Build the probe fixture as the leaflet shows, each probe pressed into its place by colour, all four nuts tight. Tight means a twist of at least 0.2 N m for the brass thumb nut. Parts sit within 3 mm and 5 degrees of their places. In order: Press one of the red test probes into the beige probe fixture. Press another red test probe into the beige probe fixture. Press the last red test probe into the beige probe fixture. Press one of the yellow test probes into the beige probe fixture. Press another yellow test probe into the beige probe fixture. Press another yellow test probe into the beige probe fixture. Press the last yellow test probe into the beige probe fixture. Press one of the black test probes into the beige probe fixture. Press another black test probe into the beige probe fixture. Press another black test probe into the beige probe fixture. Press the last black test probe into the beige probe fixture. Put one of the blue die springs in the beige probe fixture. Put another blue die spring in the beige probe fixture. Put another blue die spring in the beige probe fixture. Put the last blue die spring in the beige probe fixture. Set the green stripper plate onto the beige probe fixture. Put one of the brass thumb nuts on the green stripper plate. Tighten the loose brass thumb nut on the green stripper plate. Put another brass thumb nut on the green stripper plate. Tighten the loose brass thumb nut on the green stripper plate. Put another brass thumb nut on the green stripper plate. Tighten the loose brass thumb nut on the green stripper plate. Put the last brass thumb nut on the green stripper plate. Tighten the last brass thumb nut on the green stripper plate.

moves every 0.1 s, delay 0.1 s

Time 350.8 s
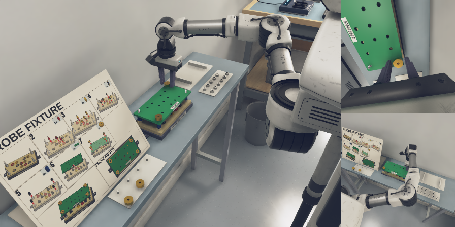C538 R496661501500600500405500531035e582597475

R500500500500445500500
R501500500500445500500
R500499501500444500500
R500500500500444500500
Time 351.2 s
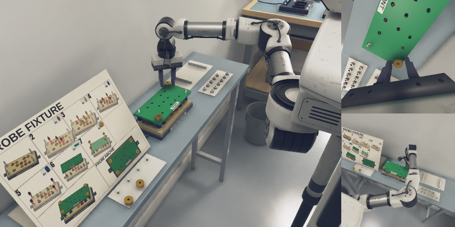C538 R496661501500600500411500455035e583601476

R500500499500444500500
R500500499500444500500
R500500500500444500500
R499500500500444500500
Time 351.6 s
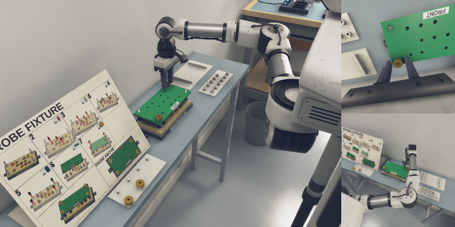C538 R496661501500600500470501405035e583604477

R499500500500444500500
R500500500500444500500
R501500500500444500500
R501500500500444500500
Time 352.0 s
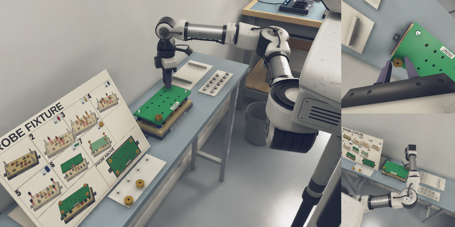C538 R496661501500600501546501411035e583607477

R500500500500445500500
R500501500500445500500
R500501500500444500500
R500500500500444499500
